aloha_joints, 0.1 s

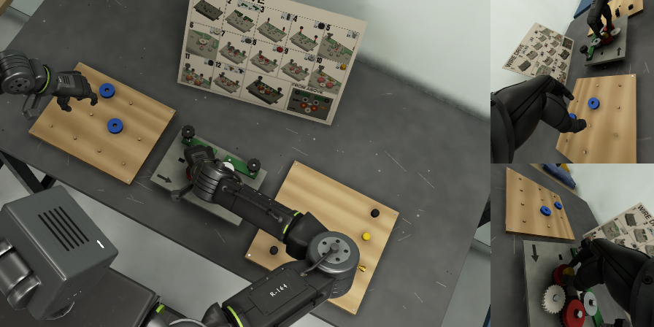R joints 78 35 -105 114 40 -47 54, 458 -11 81, 2 1 -100, 71 71 2, 6, tips 13 26 104, 14 52 105, 6 38 53, -8 36 47, -18 35 43. L joints 76 81 -90 118 87 -42 -9, 449 277 147, 0 0 -100, -71 70 0, 28, tips 12 -12 104, 12 -67 105, 5 -37 62, -8 -34 55, -18 -33 50. Torso joints 810. Base. Camera 34 -251 1396, 35 10 -93, 46 -89 8
[1.318, 1.410, -1.568, 2.067, 1.516, -0.730, -0.160, 0.34, 0.012, -0.012, 0.104, 0.012, -0.067, 0.105, 0.005, -0.037, 0.062, -0.008, -0.034, 0.055, -0.018, -0.033, 0.050, 1.366, 0.614, -1.838, 1.990, 0.697, -0.817, 0.944, 0.07, 0.013, 0.026, 0.104, 0.014, 0.052, 0.105, 0.006, 0.038, 0.053, -0.008, 0.036, 0.047, -0.018, 0.035, 0.043, 0.810, 0.000, 0.000, 0.000]

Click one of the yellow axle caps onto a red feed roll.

[1.318, 1.410, -1.568, 2.066, 1.516, -0.730, -0.159, 0.35, 0.012, -0.011, 0.104, 0.013, -0.067, 0.105, 0.005, -0.037, 0.062, -0.008, -0.034, 0.055, -0.017, -0.033, 0.049, 1.366, 0.615, -1.838, 1.989, 0.697, -0.816, 0.943, 0.00, 0.014, 0.031, 0.103, 0.014, 0.047, 0.104, 0.006, 0.038, 0.053, -0.008, 0.036, 0.047, -0.018, 0.034, 0.044, 0.809, 0.000, 0.000, 0.000]
